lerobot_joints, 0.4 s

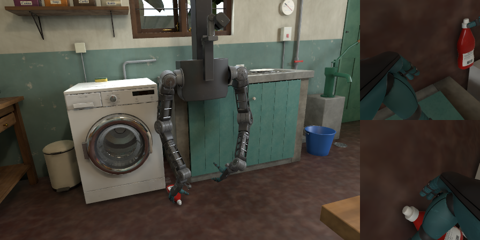R joints -12 11 -25 58 0 -66 110, 145 -245 75, -33 38 -86, -9 -92 -38, 96, tips 15 -11 123, 21 103 125, 3 106 125, -12 103 122. L joints -1 13 -45 59 61 -75 33, 98 33 201, -90 -43 -6, -14 16 98, 96, tips 15 12 123, 21 -106 124, 4 -106 125, -13 -107 122. Torso joints 12. Base. Camera 1441 -532 1023, -93 23 -28, 25 97 -5
{"right_j1.pos": -11.6, "right_j2.pos": 11.4, "right_j3.pos": -25.3, "right_j4.pos": 58.1, "right_j5.pos": 0.5, "right_j6.pos": -66.1, "right_j7.pos": 110.4, "right_grip.pos": 100, "right_thumb_x.pos": 14.9, "right_thumb_y.pos": -11.0, "right_thumb_z.pos": 123.4, "right_index_x.pos": 21.2, "right_index_y.pos": 103.1, "right_index_z.pos": 124.6, "right_middle_x.pos": 3.5, "right_middle_y.pos": 106.0, "right_middle_z.pos": 125.2, "right_ring_x.pos": -12.4, "right_ring_y.pos": 102.7, "right_ring_z.pos": 122.4, "left_j1.pos": -0.9, "left_j2.pos": 12.8, "left_j3.pos": -45.3, "left_j4.pos": 58.8, "left_j5.pos": 60.8, "left_j6.pos": -75.5, "left_j7.pos": 33.3, "left_grip.pos": 100, "left_thumb_x.pos": 15.1, "left_thumb_y.pos": 12.0, "left_thumb_z.pos": 123.1, "left_index_x.pos": 21.1, "left_index_y.pos": -105.7, "left_index_z.pos": 124.2, "left_middle_x.pos": 4.0, "left_middle_y.pos": -106.2, "left_middle_z.pos": 125.3, "left_ring_x.pos": -12.5, "left_ring_y.pos": -106.9, "left_ring_z.pos": 121.5, "t1.pos": 12.0, "forward.pos": 0.0, "left.pos": 0.0, "turn_left.pos": 0.0}

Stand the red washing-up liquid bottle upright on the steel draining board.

{"right_j1.pos": -15.3, "right_j2.pos": 11.3, "right_j3.pos": -27.7, "right_j4.pos": 62.0, "right_j5.pos": -8.5, "right_j6.pos": -68.0, "right_j7.pos": 118.6, "right_grip.pos": 100, "right_thumb_x.pos": 15.0, "right_thumb_y.pos": -11.9, "right_thumb_z.pos": 123.3, "right_index_x.pos": 21.1, "right_index_y.pos": 106.0, "right_index_z.pos": 123.8, "right_middle_x.pos": 3.5, "right_middle_y.pos": 106.8, "right_middle_z.pos": 125.1, "right_ring_x.pos": -12.9, "right_ring_y.pos": 106.0, "right_ring_z.pos": 121.4, "left_j1.pos": -1.1, "left_j2.pos": 12.8, "left_j3.pos": -45.3, "left_j4.pos": 58.9, "left_j5.pos": 60.8, "left_j6.pos": -75.4, "left_j7.pos": 33.4, "left_grip.pos": 100, "left_thumb_x.pos": 15.1, "left_thumb_y.pos": 12.0, "left_thumb_z.pos": 123.1, "left_index_x.pos": 21.1, "left_index_y.pos": -105.6, "left_index_z.pos": 124.2, "left_middle_x.pos": 4.0, "left_middle_y.pos": -106.2, "left_middle_z.pos": 125.3, "left_ring_x.pos": -12.6, "left_ring_y.pos": -106.9, "left_ring_z.pos": 121.5, "t1.pos": 12.1, "forward.pos": 0.0, "left.pos": 0.0, "turn_left.pos": 0.0}
